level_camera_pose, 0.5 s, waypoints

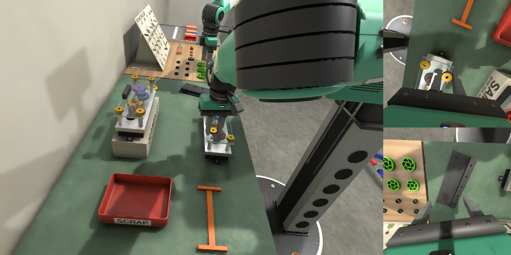R 110 397 1021, 0 100 0, 19 0 -98, 80. L 115 432 543, 0 100 -1, -99 0 -15, 25. Base. Camera 552, 6 62 78, 99 -10 0
R527599505500600500519500402080 L529608386500600499401500485025 B500500500

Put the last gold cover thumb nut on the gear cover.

L528610385500600499401500485000
